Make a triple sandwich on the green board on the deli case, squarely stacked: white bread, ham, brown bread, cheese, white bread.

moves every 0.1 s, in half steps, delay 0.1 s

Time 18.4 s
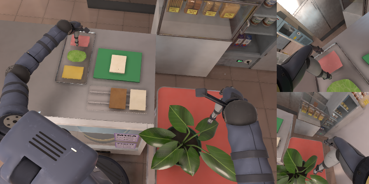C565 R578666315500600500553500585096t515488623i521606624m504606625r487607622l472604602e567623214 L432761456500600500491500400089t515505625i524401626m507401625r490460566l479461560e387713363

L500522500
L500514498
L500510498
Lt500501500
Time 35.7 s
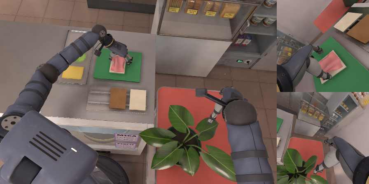C565 R578666315500600500553500585096t515488623i521606624m504606625r487607622l472604602e567623214 L493756415500600501402500520089t515505624i524401626m507401625r490460566l478461560e415713367

hold
L500492500t500502500i500498500m500498500
L500480500
L499464496i500499500
L500454488500498500500
L499454464500496500500e468494502
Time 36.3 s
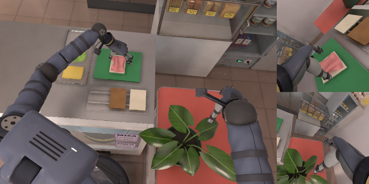C565 R578666315500600500553500585096t515488623i521606624m504606625r487607622l472604602e567623214 L493751415500600501402500520093t515507624i524399626m507399625r490460566l478461560e414711368

L497464434500494500500e449504497
L494480410498492500500
L493494400498492500500
L497502400500492500500
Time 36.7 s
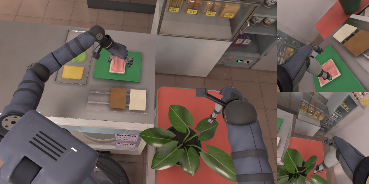C565 R578666315500600500553500585096t515488623i521606624m504606625r487607622l472604602e567623214 L492744399500600501401500515093t515507624i524400626m507399625r490460566l478461560e401714366

L499508401500494500500
L500514409498494500500
L499518417498494500500
L497520430498494500500
